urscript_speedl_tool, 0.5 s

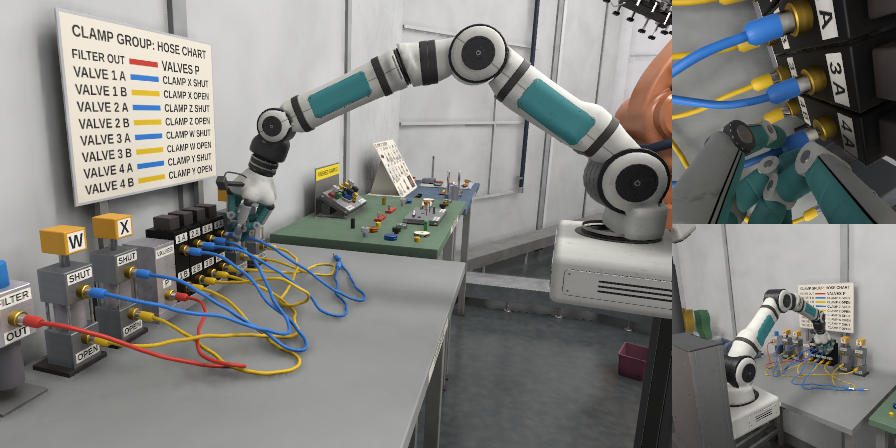R -210 262 1073, -36 93 7, 1 -7 100, 17, tips 0 -11 146, -20 6 93, 17 23 147, -10 5 147, 13 4 124. Base. Camera 393, 0 22 98, 100 -1 0

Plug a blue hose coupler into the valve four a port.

speedl(in_tool([0.000, 0.000, 0.000, 0.00, 0.00, 0.00]), a=5)
rq_move(227)
set_thumb([0.000, 0.023, -0.013])
set_index([0.000, 0.000, 0.000])
set_middle([0.000, 0.000, 0.000])
set_ring([0.002, 0.008, 0.002])
set_little([0.000, 0.000, 0.000])
set_base([0.000, 0.000, 0.000])
